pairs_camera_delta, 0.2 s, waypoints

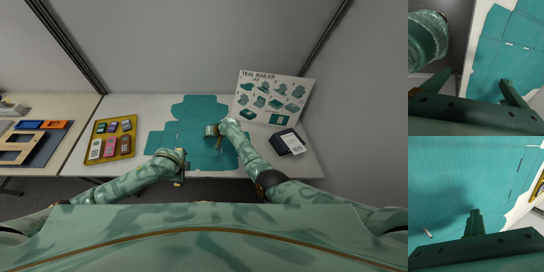R 5 0 779, -53 19 82, -84 -10 -53, 0. L -85 135 596, 12 27 96, 0 -96 27, 110. Base. Head 0 57. Camera 1546, 0 -54 -84

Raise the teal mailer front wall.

R: position x=-2 y=+7 z=+12 rotation rx=-0.2 ry=-0.3 rz=+0.5 | L: position x=+1 y=+0 z=+0 | base forward=+0 left=+0 turn_left=+0.0
